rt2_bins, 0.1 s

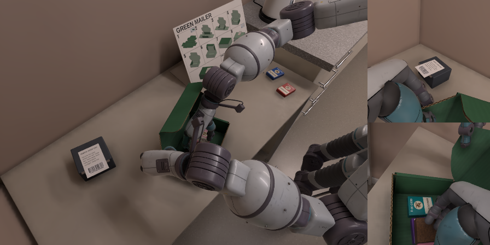R 497 400 866, -13 -12 -98, 33 93 -16, 45, tips 21 25 153, 29 92 155, 5 90 154. L 538 578 988, 34 -46 -82, -70 -71 10, 0, tips 20 -47 153, 30 -65 155, 5 -68 154. Base. Camera 284 819 1628, 34 -48 -81, -81 -59 0

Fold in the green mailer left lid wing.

0 128 128 128 128 128 128 136 128 128 128 128 128 128 128 128 128 126 121 128 128 128 141 255 128 128 128 128 128 128 128 128 128 128 128 128
